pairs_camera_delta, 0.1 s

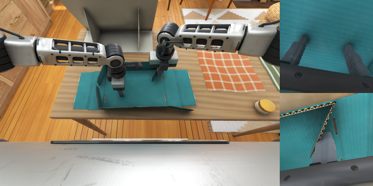R 95 -95 586, 0 45 89, 100 -3 1, 0. L -86 -26 585, 0 46 89, 4 89 -46, 69. Base. Head 0 63. Camera 524, 0 -45 -89

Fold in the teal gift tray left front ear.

R: position x=-17 y=-8 z=+5 rotation rx=-0.1 ry=-0.1 rz=+0.0 | L: position x=+0 y=+4 z=+7 rotation rx=-1.3 ry=+0.2 rz=+0.0 grip=+1 | base forward=+0 left=+0 turn_left=+0.0 | head pan=+0.1 tilt=-0.1
